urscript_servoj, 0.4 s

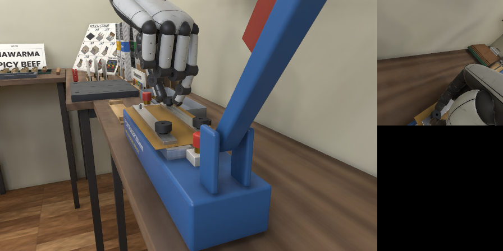R joints -10 -3 99 -61 86 53, 573 -27 103, 1 2 -100, 50 -87 -1, 5, tips 21 48 176, 23 86 178, 10 64 89, -14 60 80, -31 59 72. Torso joints 204. Base. Camera 411 -507 205, 37 88 -31, 92 -39 0
servoj([-0.1715, -0.0581, 1.7364, -1.0565, 1.4993, 0.9268])
rq_move(245)
set_thumb([0.021, 0.048, 0.176])
set_index([0.023, 0.086, 0.178])
set_middle([0.010, 0.064, 0.089])
set_ring([-0.014, 0.060, 0.080])
set_little([-0.031, 0.059, 0.072])
set_torso([0.204])
set_base([0.000, 0.000, 0.0000])

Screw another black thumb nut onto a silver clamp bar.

servoj([-0.2135, 0.1091, 1.5524, -1.2543, 1.9065, 1.1069])
rq_move(255)
set_thumb([0.024, 0.057, 0.173])
set_index([0.024, 0.076, 0.175])
set_middle([0.010, 0.063, 0.089])
set_ring([-0.015, 0.061, 0.080])
set_little([-0.030, 0.059, 0.073])
set_base([0.000, 0.000, -0.0002])
